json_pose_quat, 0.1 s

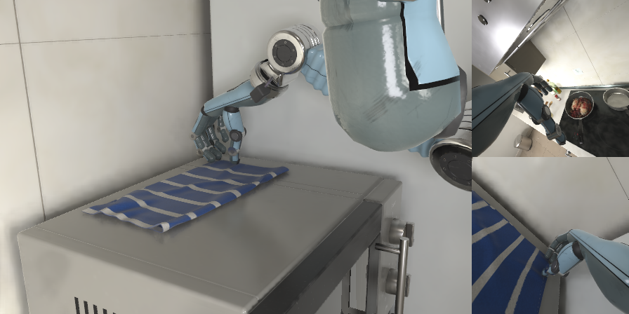R 326 -782 1293, -13 -6 -99, 66 -75 -4, 29, tips 16 66 127, 25 113 127, 7 111 127, -11 112 122, -28 115 106. L 514 -18 1519, 0 0 -100, -100 0 0, 108, tips 16 -23 126, 25 -155 127, 7 -155 127, -11 -156 122, -28 -156 103. Camera 485 45 1523, -21 -94 -27, -98 22 -2
{"right": {"position": [0.326, -0.782, 1.293], "rotation": [0.005, 0.933, 0.352, -0.073], "gripper": 0.029, "thumb": [0.016, 0.066, 0.127], "index": [0.025, 0.113, 0.127], "middle": [0.007, 0.111, 0.127], "ring": [-0.011, 0.112, 0.122], "little": [-0.028, 0.115, 0.106]}, "left": {"position": [0.514, -0.018, 1.519], "rotation": [0.001, 0.708, -0.706, 0.000], "gripper": 0.108, "thumb": [0.016, -0.023, 0.126], "index": [0.025, -0.155, 0.127], "middle": [0.007, -0.155, 0.127], "ring": [-0.011, -0.156, 0.122], "little": [-0.028, -0.156, 0.103]}}

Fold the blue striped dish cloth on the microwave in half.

{"right": {"position": [0.325, -0.781, 1.292], "rotation": [0.005, 0.931, 0.356, -0.075], "gripper": 0.034, "index": [0.025, 0.119, 0.127], "middle": [0.007, 0.114, 0.127], "ring": [-0.011, 0.114, 0.122], "little": [-0.028, 0.118, 0.106]}, "left": {"position": [0.514, -0.019, 1.519]}}
